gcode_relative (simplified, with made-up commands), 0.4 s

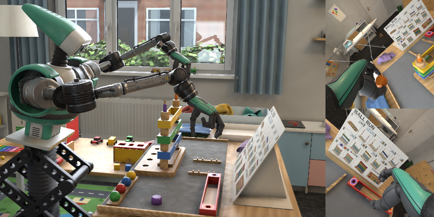R 684 -226 215, -2 0 -100, 100 3 -2, 64, tips 15 7 125, 24 86 125, 7 86 125, -10 40 66, -21 39 59. L 544 332 337, 0 0 -100, -98 18 0, 19, tips 15 -22 124, 15 -69 125, 6 -44 67, -10 -42 59, -21 -40 54. Base. Camera 731 -1541 549, -14 97 -19, 99 15 1

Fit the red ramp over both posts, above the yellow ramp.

T1 G91 G1 X18.3 Y-45.4 Z-62.9 A-2.2 B-0.6 C-2.6 S64.0
T2 G91 G1 X0.0 Y0.0 Z0.0 A0.0 B0.0 C0.0 S4.7
